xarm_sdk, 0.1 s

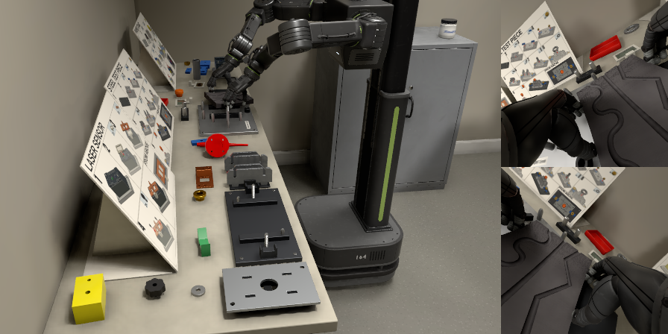R 559 -75 39, -1 11 -99, 98 20 2, 54, tips 8 8 104, 14 74 105, 3 74 105, -10 75 102, -23 75 92. L 517 75 39, 6 -10 -99, -95 -32 -2, 55, tips 8 -7 104, 14 -74 105, 3 -74 105, -10 -75 102, -23 -75 92. Base. Camera 672 1728 644, -11 -88 -47, -99 13 0
right.set_servo_cartesian([558.5, -75.4, 38.8, 179.1, -6.4, 101.6])
right.set_gripper_position(565)
right.move_thumb(8.4, 7.8, 104.3)
right.move_index(13.9, 73.9, 105.0)
right.move_middle(3.1, 74.0, 105.1)
right.move_ring(-10.3, 74.6, 102.1)
right.move_little(-22.9, 74.8, 91.7)
left.set_servo_cartesian([516.6, 74.8, 39.4, -178.9, -6.6, -71.3])
left.set_gripper_position(575)
left.move_thumb(8.2, -6.9, 104.4)
left.move_index(14.1, -74.2, 105.5)
left.move_middle(3.2, -73.8, 105.1)
left.move_ring(-10.3, -74.8, 102.0)
left.move_little(-23.1, -75.4, 91.6)
base.move(0.0, 0.0, 0.0)

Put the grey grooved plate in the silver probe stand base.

right.set_servo_cartesian([557.4, -71.0, 43.0, 179.9, -5.9, 102.2])
right.set_gripper_position(589)
right.move_thumb(12.3, 5.3, 104.5)
right.move_index(17.9, 73.3, 105.2)
right.move_middle(3.3, 73.7, 105.2)
right.move_ring(-10.3, 74.3, 102.1)
right.move_little(-23.2, 75.8, 91.4)
left.set_servo_cartesian([517.8, 72.1, 41.8, -179.6, -7.8, -71.7])
left.set_gripper_position(588)
left.move_thumb(12.4, -5.5, 104.8)
left.move_index(17.3, -73.2, 105.2)
left.move_middle(3.4, -73.6, 105.1)
left.move_ring(-10.3, -74.5, 102.0)
left.move_little(-23.2, -76.8, 91.7)
